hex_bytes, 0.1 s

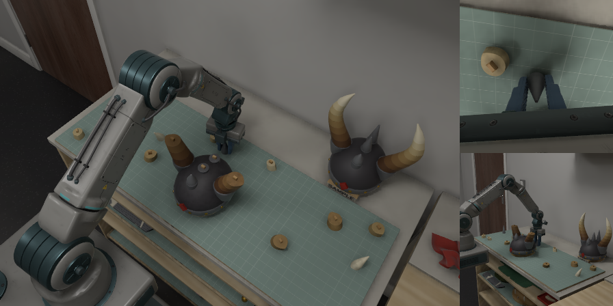R 4 1009 774, 0 100 0, 92 0 -40, 25. Base. Camera 1042, 1 80 60, 100 -2 0

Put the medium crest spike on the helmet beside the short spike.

7CA8057457DF7AE801E0F800800800
